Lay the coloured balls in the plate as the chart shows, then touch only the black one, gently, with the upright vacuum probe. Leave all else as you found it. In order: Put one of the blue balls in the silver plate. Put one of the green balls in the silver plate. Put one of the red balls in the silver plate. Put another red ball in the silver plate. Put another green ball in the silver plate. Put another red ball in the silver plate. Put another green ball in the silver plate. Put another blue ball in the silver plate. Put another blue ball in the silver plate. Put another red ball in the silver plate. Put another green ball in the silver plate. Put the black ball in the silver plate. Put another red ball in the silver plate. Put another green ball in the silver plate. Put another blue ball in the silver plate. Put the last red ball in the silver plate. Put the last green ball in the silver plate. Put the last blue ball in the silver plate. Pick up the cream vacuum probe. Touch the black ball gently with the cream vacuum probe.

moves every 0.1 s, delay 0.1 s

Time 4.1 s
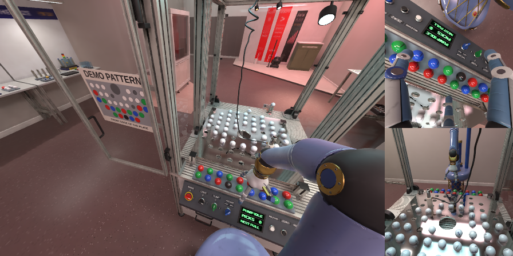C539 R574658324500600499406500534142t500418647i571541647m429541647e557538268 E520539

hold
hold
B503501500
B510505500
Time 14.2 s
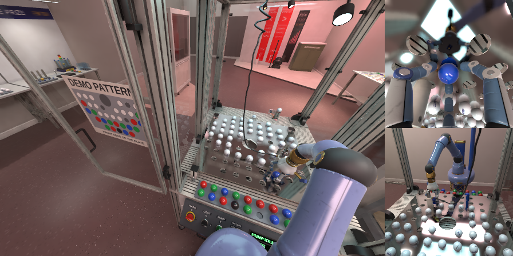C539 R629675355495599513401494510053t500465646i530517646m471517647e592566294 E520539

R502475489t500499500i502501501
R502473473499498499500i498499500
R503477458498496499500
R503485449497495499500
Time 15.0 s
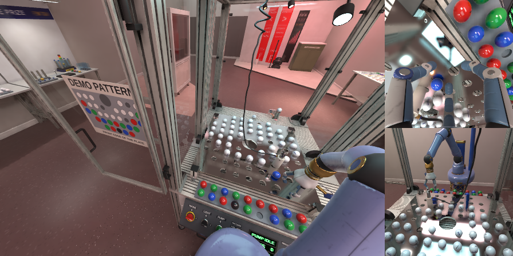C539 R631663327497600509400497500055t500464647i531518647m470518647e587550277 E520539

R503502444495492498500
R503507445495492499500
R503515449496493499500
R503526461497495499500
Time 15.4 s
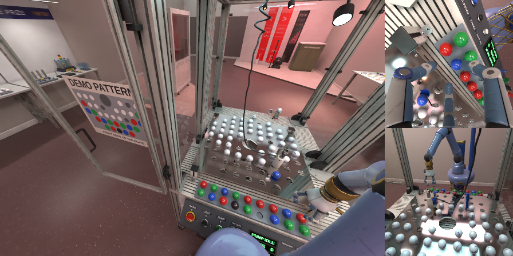C539 R633664303499600503401499488055t500464647i531518647m470518647e585545267 E520539

R502533474497497499500
R501529487498498499500e519511501
R500520496e516509498
R499510499
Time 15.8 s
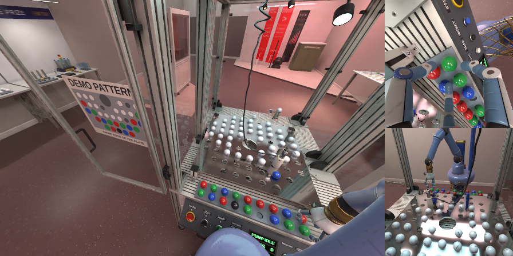C539 R633676291500600500402500483055t500464647i531518647m470518647e591548266 E520539

hold
hold
hold
R500508501t500503500i497498500m502498500
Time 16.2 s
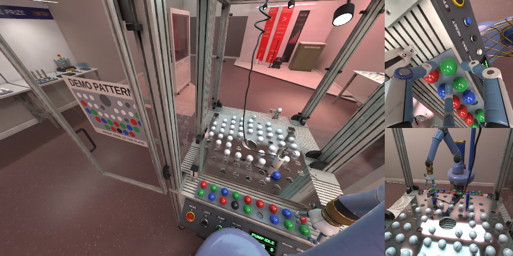C539 R633679291500600500402500483055t500464647i531518647m470518647e593549266 E520539

R499516502t500505500i495497500m504497500
R499518501t500505500m504497500
R499514500t500505500i495497500m505498500
R500508500t500502500i499499500m502499500e508505498
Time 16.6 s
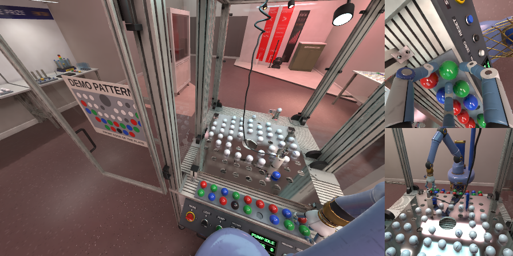C539 R633684291500600500402500483047t500468647i527515647m473515647e596552268 E520539

R500504500t500504499i495497498m505497498
R500502500t500507498i491495497m508495497
Rt500509497i489493496m511494496
Ri490494496m508495497
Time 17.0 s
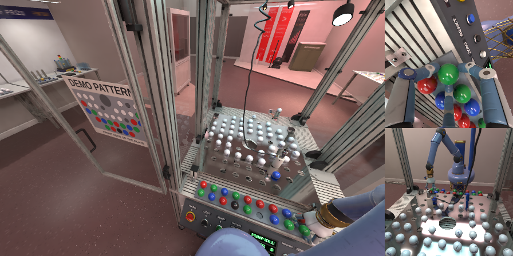C539 R633687291500600500401500483039t500471646i524514646m477513645e599554267 E520539

Rm507496497
R500498500
R500494500
R500484500
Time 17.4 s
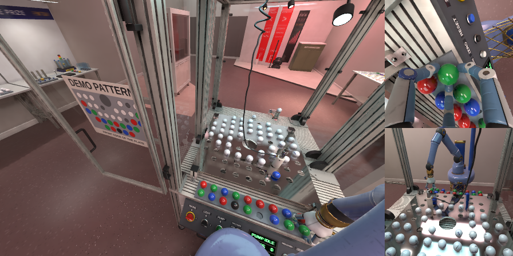C539 R633687291500600500402500483038t500472646i523513646m478513645e598554267 E520539

R500472502
R503461507502504501500
R508456515503508501500
R515462527505511501500
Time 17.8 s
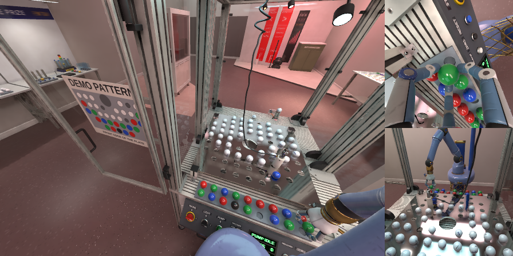C539 R633676292500600501401501485038t500472646i523514646m478513645e592548263 E520539

R520473537506513502500
R523486543506514502500
R525495546507516501500
R525499547508517501500
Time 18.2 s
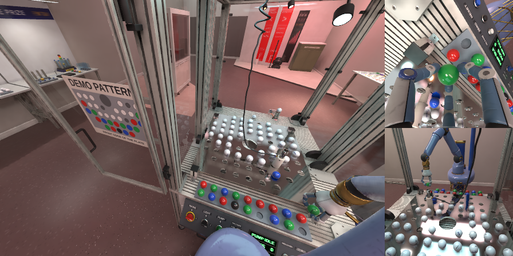C539 R641664307499600508400499503038t500472646i523514646m478513645e592548265 E520539

R524500546508517501500
R524500544508517501500
R523500544508517501500i492493496
R523500544508517500500
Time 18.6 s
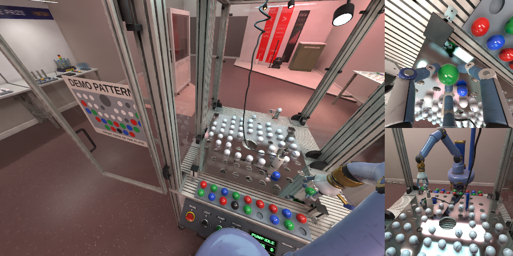C539 R652663327501598519404495528038t500472646i523514646m478513645e599556272 E520539

R524500544509517500500
R524500545509517500500
R525501546508517501500
R525502547508516500500
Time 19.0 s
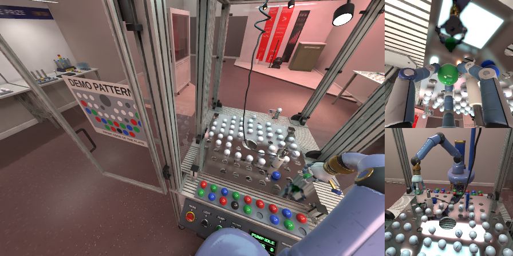C539 R662663346505596529414490550038t500472646i523513646m478513645e604565281 E520539

R525504547507515500500
R523508546507514500500
R521514543506512500500
R516519532504508499500
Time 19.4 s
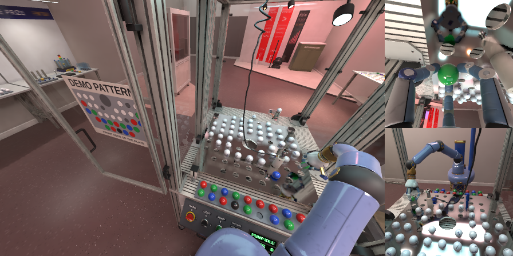C539 R672665366510593535427483567038t500472646i523513646m478513645e608582292 E520539

R511520522503504499500
R507517513502502499500
R504514507
R502508503
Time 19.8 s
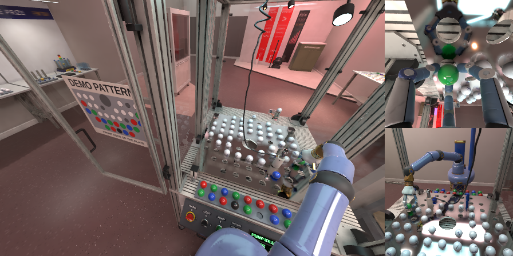C539 R677672377513592538433480571038t500472646i523513646m478513645e610599299 E520539

hold
hold
hold
Rt500504499i496497499m503497499
Rt500499500i499500500m501500500
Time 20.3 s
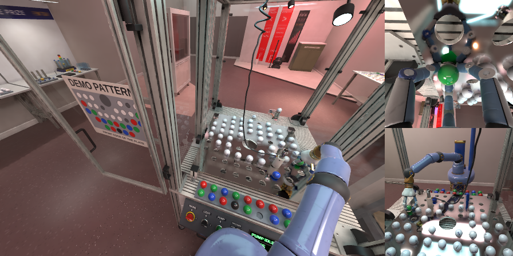C539 R678675378514591538433480571038t500472646i523513646m478513645e610601299 E520539

Ri501500500m499501500
Rt500499500i501501500m499501500
Rt500498500i502501500m498501500
Rt500497500i502501500m497501500
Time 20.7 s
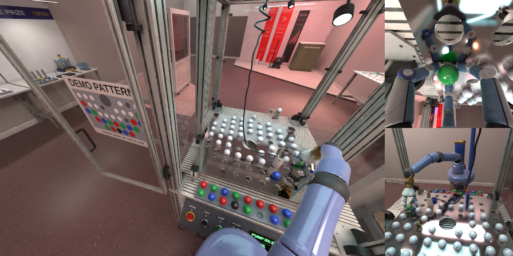C539 R678675378514591538433480571041t500470646i525514646m477514646e610601299 E520539

Rt500494500i505503500m495503500
Rt500496500m495503501
Rt500496500m496503501
hold
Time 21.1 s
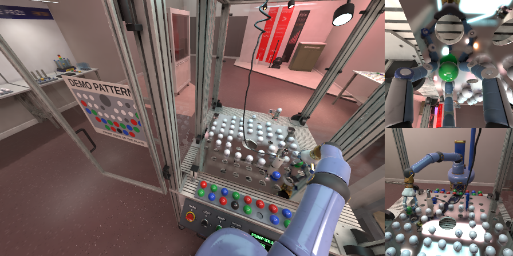C539 R678674378514591538433480571050t500466646i529516646m472516646e611601299 E520539

R498494497t500498500i502501500m498501500
R496483491
R492475480499498500500t500500501
R484476467497495500500t500501500e489447482
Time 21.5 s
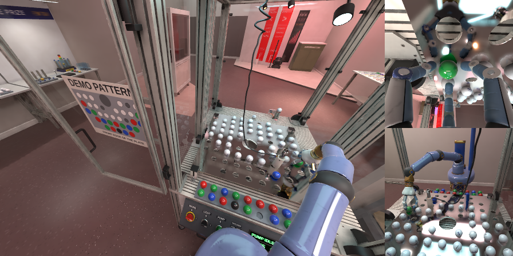C539 R677671376514591538433480571055t500463646i531517646m470517646e610596298 E520539

R478482459495493500500
R476489454494490500500
R476495454492488500500
R475499454491487500500
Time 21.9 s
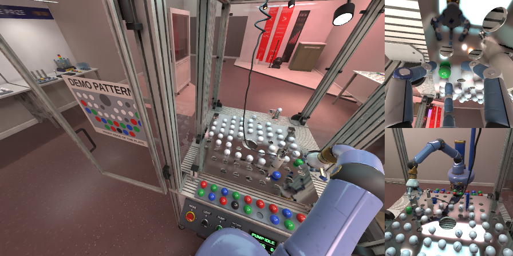C539 R669663360511593535426485565055t500464646i531518646m469518646e605573288 E520539

R474500454491485501500
R474500454490485501500
R475500454490485500500
R474500454490485500500
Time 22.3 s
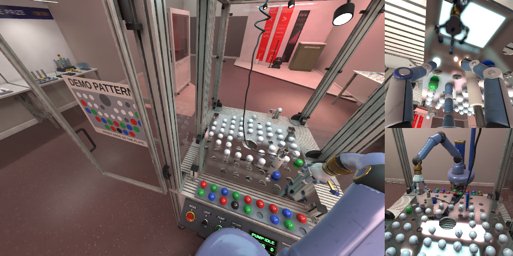C539 R658663340506597525414492550055t500464646i531518646m469518646e600561279 E520539

R475500454490485500500
R475501454491485500500
R475505455491486501500
R476512456491488501500
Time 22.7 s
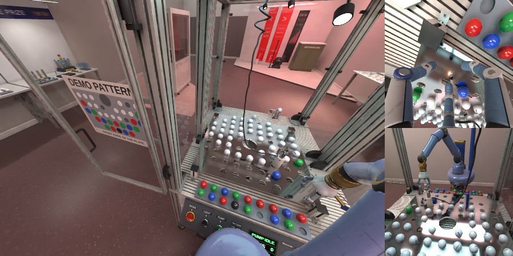C539 R647663320503599514405498531055t500464646i531518646m469518646e594552271 E520539

R480522464493490500500
R486531475495492500500
R493531486496495500500
R498524495
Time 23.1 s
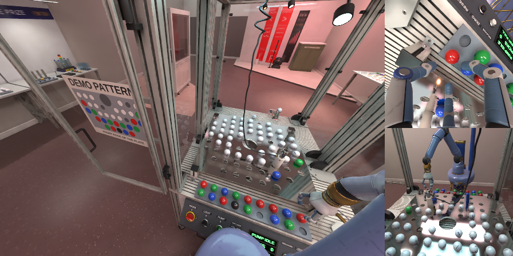C539 R638672305502600505401501516055t500464646i531518646m469518646e593550268 E520539

R499514499499499500500
hold
R500501500
hold
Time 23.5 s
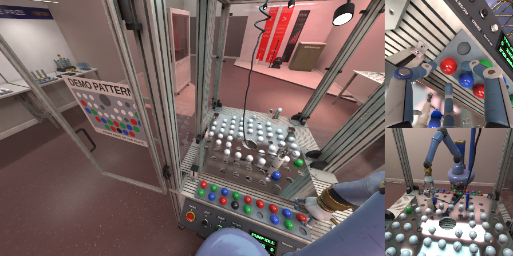C539 R637679303501600503401501514055t500464646i531518646m469518646e596553270 E520539

hold
R500508500t500504500i496498500m504498500
R501516499i492496500e507508508
R501517499t500504500i496498500
R501514500t500504500i496498500m504498500
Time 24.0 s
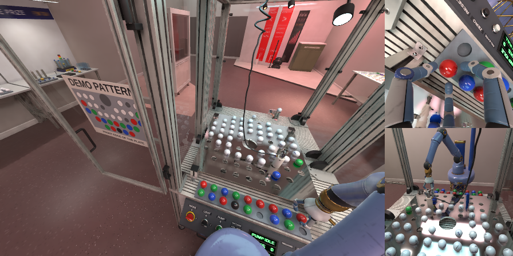C539 R637682303501600503401501514049t500467646i528516646m472516646e597554272 E520539

R500509500t500504500i497498500m504498500
R500504500t500502500i500500501m501499500
Rt500503499i496498499m504498499
Rt500506498i492495497m507496497
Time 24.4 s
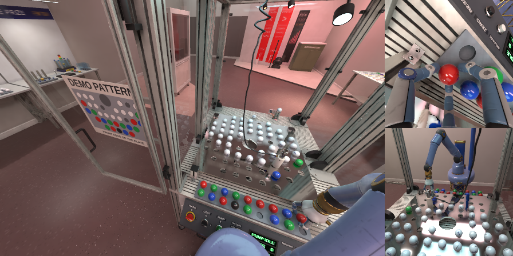C539 R638687303501600503401501514041t500471646i525514647m475514646e599557273 E520539

Rt500508497i489494495m510494496
Ri490494496
R500499500
R500495500i492495497
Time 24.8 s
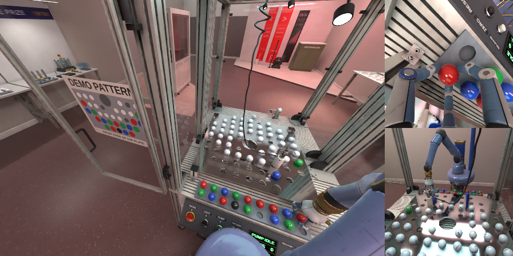C539 R638687303501600503401501514038t500473646i523513646m477513645e599557273 E520539

R500485500
R500473500
R503462504501501501500
R507457511502503501500
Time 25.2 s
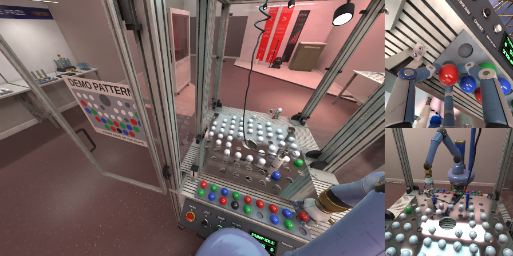C539 R638680303501600503401501514038t500473646i523513646m477513645e596553271 E520539

R513463522504504502500
R518472534505504503500
R522484540505504503500
R523493543505505503500
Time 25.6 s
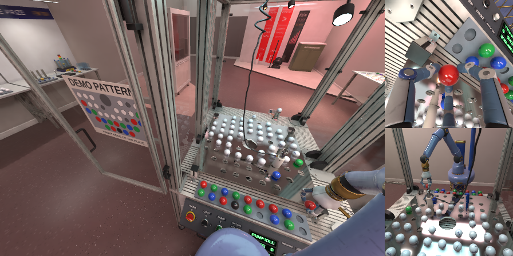C539 R643665312499600508402498519038t500473646i523513646m477513645e593550269 E520539

R523498545506505503500
R522500546506505503500
R519500546506506503500
R515500548507506502500
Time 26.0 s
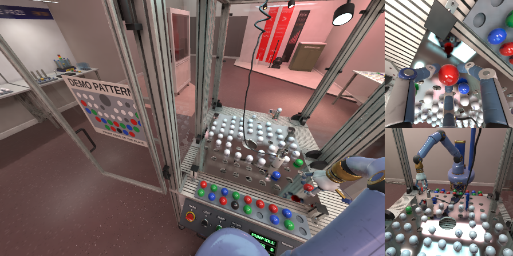C539 R652663331495599515404491525038t500473646i523513646m477513645e602560276 E520539

R509500549507505502500
R503502550506505502500
R497509547505504502500
R493516541505504501500
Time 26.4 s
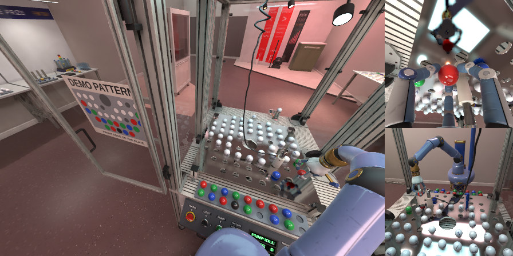C539 R656663352492597524407485532038t500473646i523513646m477513645e607572285 E520539

R493520528
R496521516
R498518509
R499513505
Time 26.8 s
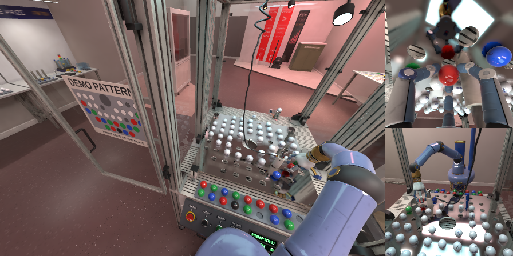C539 R654671365492596528408482535038t500473646i523513646m477513645e608581292 E520539

R499507502
R500502500501500500500
hold
hold
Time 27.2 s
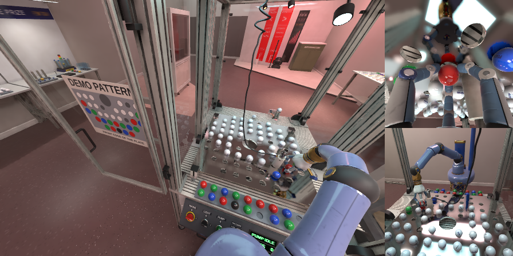C539 R654674367492596528408482535038t500473646i523513646m477513645e608583293 E520539

Rt500505499i494496498m506496498
Rt500502499i498498499m502499499
Rt500499500i501500500m499500500
Rt500499500i501501500m499501500
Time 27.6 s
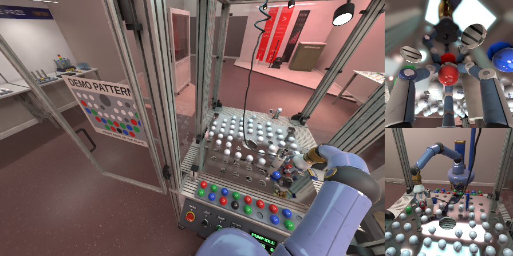C539 R654674367492595529408482535039t500472646i524513646m476513646e608583293 E520539

Rt500498500i501501500m498501500
Rt500498500i502501500m498501500
Rt500495500i504503500m496502500
Ri505503500m496503500
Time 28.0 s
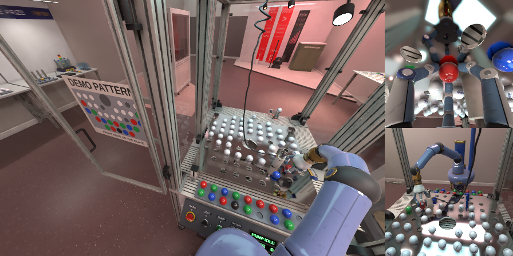C539 R654674367492595529408482535044t500469646i526515646m474515646e608583293 E520539

Rt500496501m496503501
Rt500497501
R500498499t500497501
R501488495
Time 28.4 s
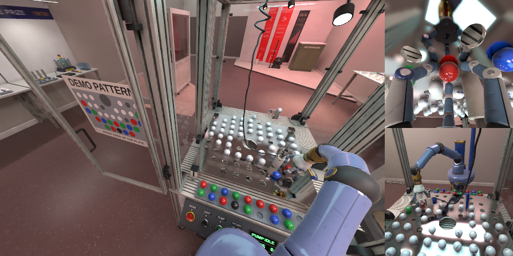C539 R654674367492595529408482535053t500466646i530518646m470517647e608583293 E520539

R502477487e495482493
R502474472499498500500
R503478459497496499500t500501500
R503487451496494498500
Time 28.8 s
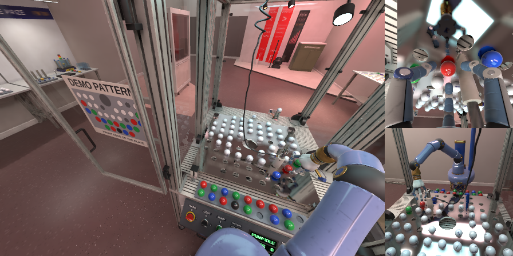C539 R655665358492596528407483533055t500464647i530518646m470518647e607575289 E520539

R501494448496492498500
R493498448495491498500
R484499450495491498500
R472500458495490498500
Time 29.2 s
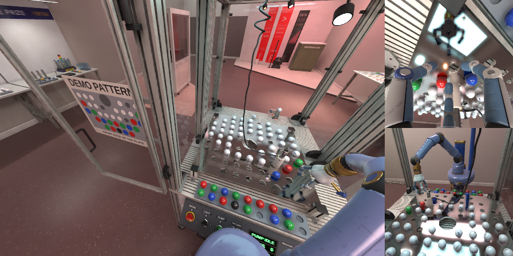C539 R653663336493597522403488523054t500465647i530518646m470518647e604564277 E520539

R461500467494489498500
R453500478494489497500
R448500486494489497500
R447501492494490498500
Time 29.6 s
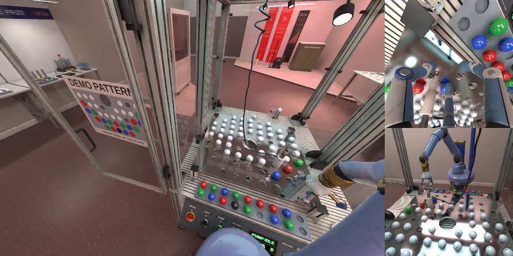C539 R636663323495599515401494509054t500465647i530518646m470518647e594552270 E520539

R446501495494490498500
R446501497494490498500
R445502497495490498500
R447508497495491498500
